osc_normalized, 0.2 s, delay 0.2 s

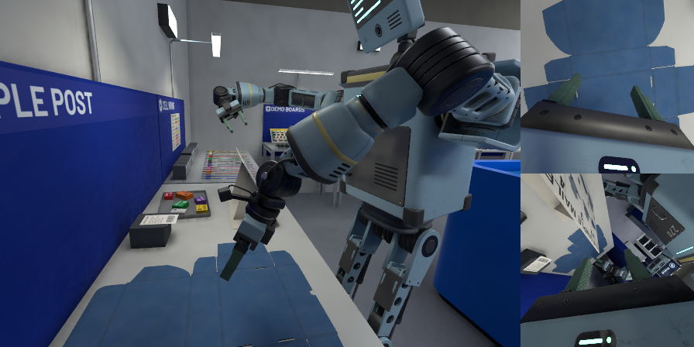R 409 -452 383, -21 76 -62, -86 15 48, 60. L 588 161 136, 41 -16 -90, -47 -88 -6, 90. Base. Camera 711 637 460, -34 -91 -25, -94 35 3

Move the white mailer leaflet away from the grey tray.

[0.000, 0.000, 0.000, 0.000, 0.000, 0.000, -0.09, 0.000, 0.000, 0.000, 0.000, 0.000, 0.000, -0.64, 0.040, 0.021, -0.011]
